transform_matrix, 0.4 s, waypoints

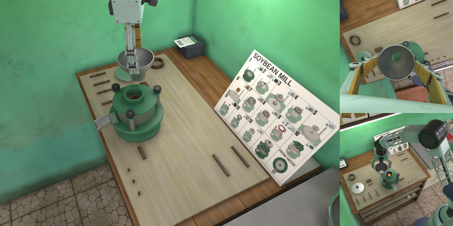R 711 317 287, 2 2 -100, -45 -89 -3, 131. Base. Camera 463 -462 835, 31 62 -72, 90 -44 0
matrix: 0.894 -0.448 0.022 0.711 -0.449 -0.893 0.017 0.317 0.012 -0.025 -1.000 0.287; gripper: 0.131
base: 0.000 0.000 0.000

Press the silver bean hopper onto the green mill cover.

matrix: 0.898 -0.441 0.006 0.671 -0.441 -0.898 0.004 0.258 0.003 -0.006 -1.000 0.288; gripper: 0.117
